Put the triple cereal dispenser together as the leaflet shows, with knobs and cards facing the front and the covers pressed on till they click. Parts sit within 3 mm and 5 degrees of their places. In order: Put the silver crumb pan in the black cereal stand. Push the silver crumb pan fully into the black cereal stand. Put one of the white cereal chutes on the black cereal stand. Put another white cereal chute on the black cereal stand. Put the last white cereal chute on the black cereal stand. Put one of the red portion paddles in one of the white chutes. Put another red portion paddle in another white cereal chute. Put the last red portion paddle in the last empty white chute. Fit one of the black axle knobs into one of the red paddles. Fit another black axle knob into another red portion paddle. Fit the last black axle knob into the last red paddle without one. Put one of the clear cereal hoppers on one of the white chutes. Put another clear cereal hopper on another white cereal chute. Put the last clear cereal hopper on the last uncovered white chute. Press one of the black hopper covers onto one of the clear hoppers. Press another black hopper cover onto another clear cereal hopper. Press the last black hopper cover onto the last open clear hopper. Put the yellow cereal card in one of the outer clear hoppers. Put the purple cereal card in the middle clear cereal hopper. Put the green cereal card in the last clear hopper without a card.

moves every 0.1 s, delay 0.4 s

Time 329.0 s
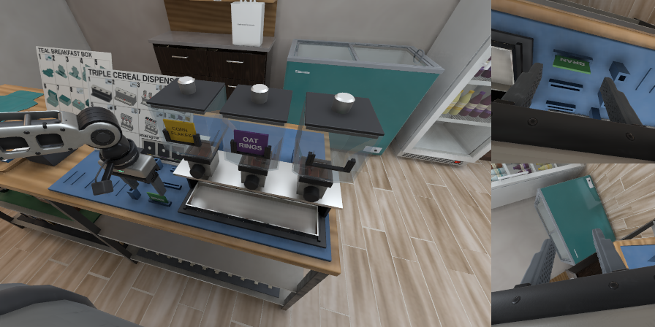C546 R612514299554553565467585459050e628518218 L435605328502600508404500526076e380530279 E514546

L500502501
L500504501501500500500
L500508500
L500511499
L500514500
L500516500500499500500
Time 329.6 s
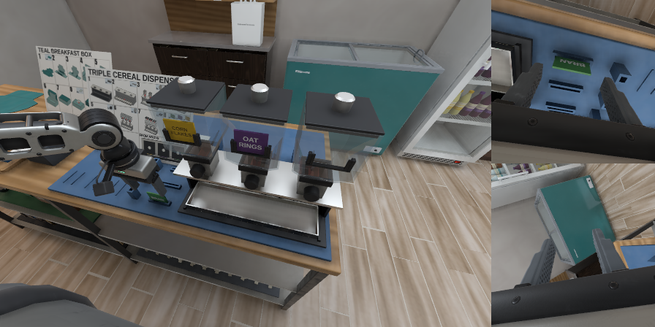C546 R612514298554553565467585459050e628518218 L435606328502600508404500526076e381530280 E514546

L500515501
L500513501
L500509500
L500506500
hold
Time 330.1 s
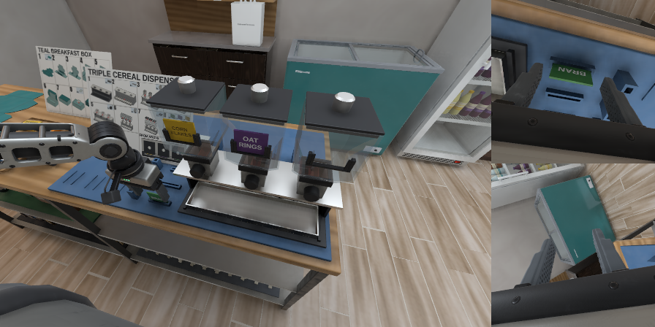C546 R612514299554553565467585458050e628518218 L435613328502600509403500526076e381531281 E514546

hold
L500500500500500500473
hold
hold
hold
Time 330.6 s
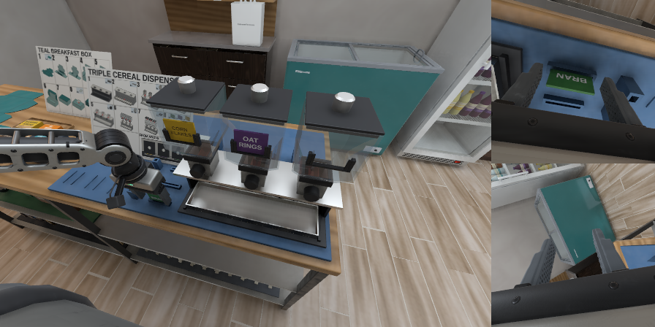C546 R612514299554553565467585458050e628518218 L435617328502600509403500526076e382531283 E514546

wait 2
L500496500
L500492500
L500486500500500499500
L500480501
L500473505499500497500
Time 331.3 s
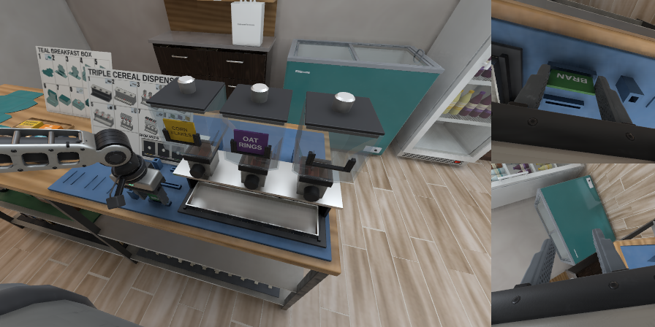C546 R612514299554553565467585458050e628518218 L435617328502600509403500525059e382531283 E514546

L500468509497501495500
L500463514495500493500
L500459518494500491500
L501457520494500490500e504490505
L502456520494500489500
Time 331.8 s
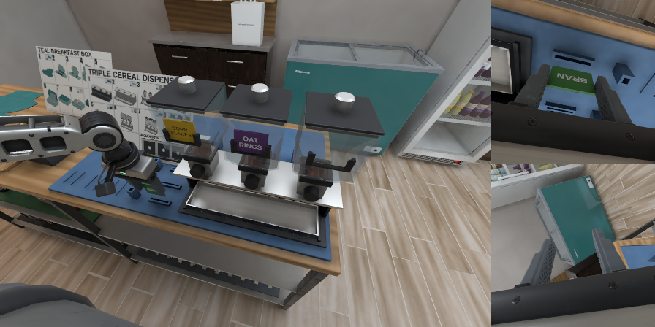C546 R612514299554553565467585459050e628518218 L435608329505600509403502526059e381530280 E514546

L502454519494500490500
L503453517494500491500
L505452515495500492500
L506452512495500492500
L508452509496500493500e510484512
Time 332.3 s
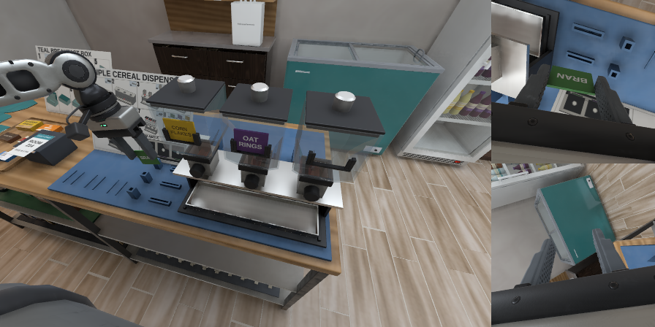C546 R612513298554553565467585458050e628518218 L436582339524597497406524524059e381526281 E514546

L510453506497500494500
L514453501497500495500
L517454497497500496500
L520456492498500497500
L524459487498500497500
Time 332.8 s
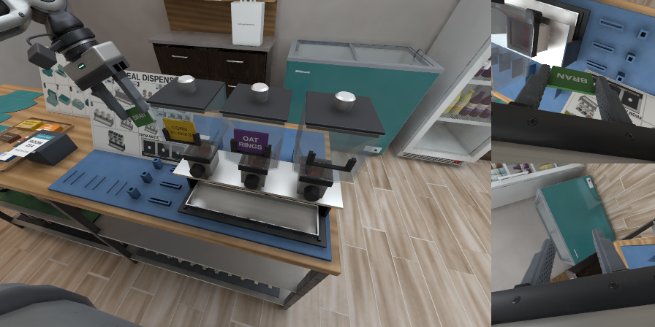C546 R612513299554553565467585459050e628518218 L439555346538592488411540522059e387519289 E514546

L527464481e507485502
L530470478499500498500e506485501
L533475475e505487500
L535480472
L536485470500501501500
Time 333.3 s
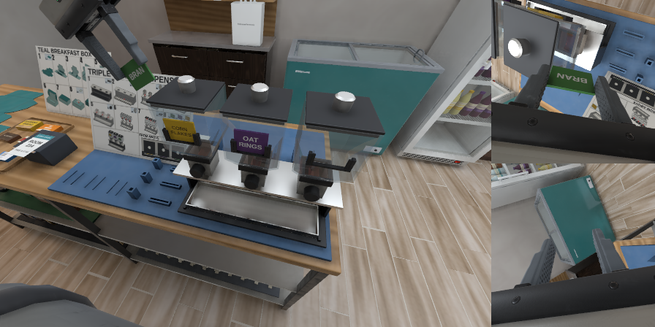C546 R612514298554553565467585459050e628518218 L450530342544588484414547519059e392511293 E514546

L538490471501501502500
L539495471501500502500
L539498471502500503500e513484504
L539502473502500504500e517481505
L540505474503500505500e522480507
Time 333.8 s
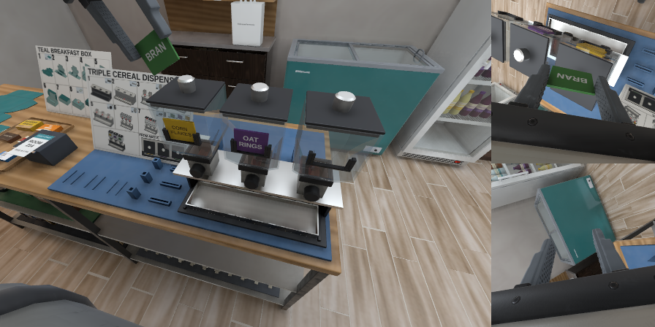C546 R612513298554553565467585459050e628518218 L469518326544588483414547520059e396504294 E514546

L541508476503500505500e527479508
L541511478504500506500
L541514481504500507500
L542515483505500508500
L542517487505500508500e549478505
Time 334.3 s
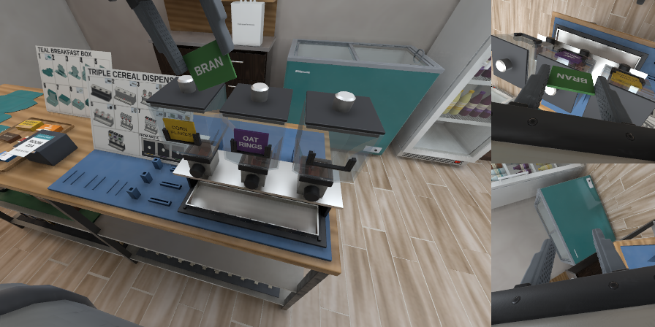C546 R612513298554553565467585458050e628518218 L491519311536592488410538522059e405494297 E514546

L542518489506500509500
L541519492506500510500
L539520495506500510500
L533520500506500509500
L527519504505500507500e542499495
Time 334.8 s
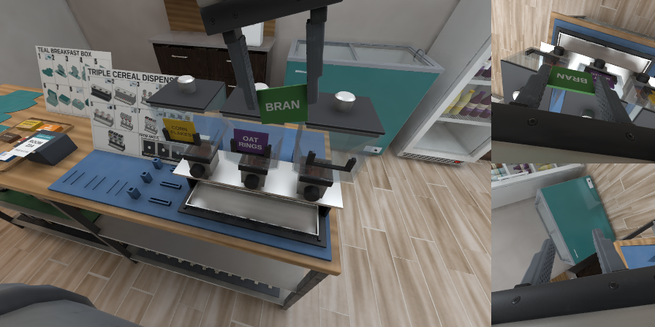C546 R612513298554553565467585459050e628518218 L514528301522598497406522525059e428482301 E514546

L520516507503500505500
L513513507502500503500
L507509507
L503505506
L500502503
